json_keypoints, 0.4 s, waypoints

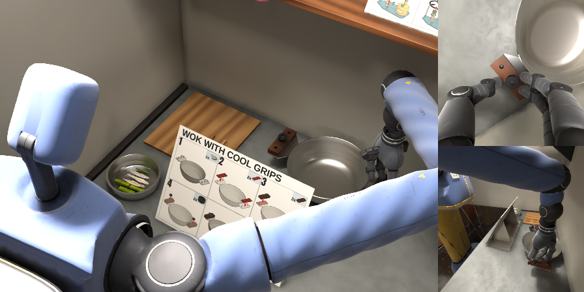R 811 -470 120, -1 0 -100, 77 63 -1, 34, tips 0 -29 176, 15 27 178, -15 27 178. Base. Camera -450 -597 1549, 61 31 -73, 44 -90 -1
{"arm": {"points": [811.2, -469.8, 240.1, 789.6, -487.0, 120.2, 831.5, -452.9, 119.9], "thumb": [0.0, -29.3, 176.5], "index": [15.2, 27.2, 177.9], "middle": [-15.2, 27.1, 177.7]}, "base": [0.0, 0.0, 0.000]}

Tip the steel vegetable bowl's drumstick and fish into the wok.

{"arm": {"points": [811.1, -469.6, 243.2, 786.7, -489.2, 123.4, 834.1, -450.5, 123.0], "thumb": [0.0, -33.4, 176.9], "index": [15.2, 30.7, 177.9], "middle": [-15.2, 30.7, 177.7]}, "base": [-0.3, 0.1, 0.000]}
